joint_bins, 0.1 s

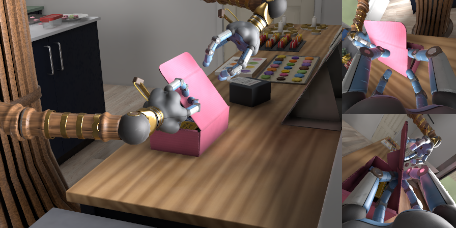R joints 58 35 -80 79 123 -67 2, 683 -63 958, 9 99 -4, 99 -10 -7, 10, tips 0 -14 175, 18 1 171, 0 16 174, -13 -3 172. L joints 30 71 -84 53 120 -100 -6, 718 125 1010, -53 -58 -62, -81 56 16, 73, tips 0 47 179, 47 0 179, 0 -46 179, -45 0 179. Torso joints 415. Base. Camera 1202 -1338 1411, -38 86 -34, 92 39 -5

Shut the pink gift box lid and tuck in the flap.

128 128 128 128 128 128 128 0 128 128 128 128 128 128 128 128 128 128 128 129 129 132 127 139 123 132 133 104 128 128 128 128 128 128 128 128 128 128 128 128 127 128 128 128
